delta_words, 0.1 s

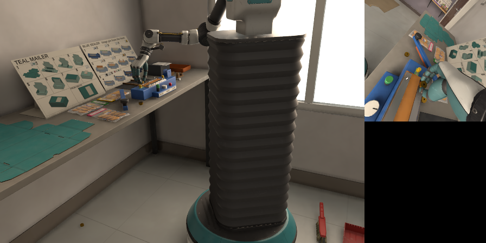R -238 411 1599, 0 100 0, -61 1 -79, 16, tips 15 32 123, 23 63 125, 6 64 125, -10 40 65, -21 39 59. Base. Camera 1277, -2 38 92, 100 5 0

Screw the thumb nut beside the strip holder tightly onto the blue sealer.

R up 1 near 1 cw 25 close 16t504529488i498485495m499484492r500500497l500500497 B500500500
